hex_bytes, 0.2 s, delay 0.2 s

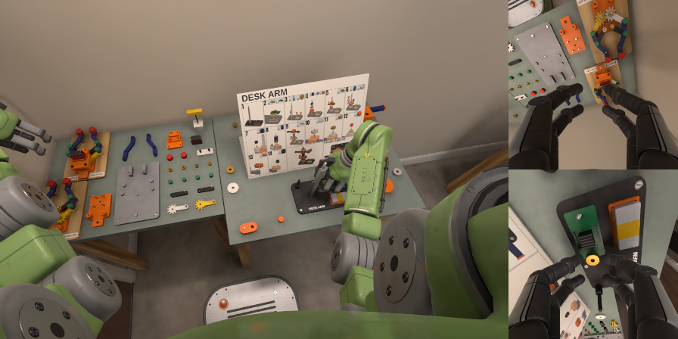R 231 741 371, -26 97 1, -6 0 -100, 28, tips 18 -22 147, 18 22 146, -18 22 146, -18 -22 147. L -579 533 376, 3 99 16, -99 0 16, 30, tips 18 23 147, 18 -23 146, -18 -22 146, -18 23 147. Base. Camera 787, 0 87 49, 100 0 0

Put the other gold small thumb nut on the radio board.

81876D70B800800800C62800800800800800800800800800800800800800800800800800800C1E800800800800800800800800800800800800800800800
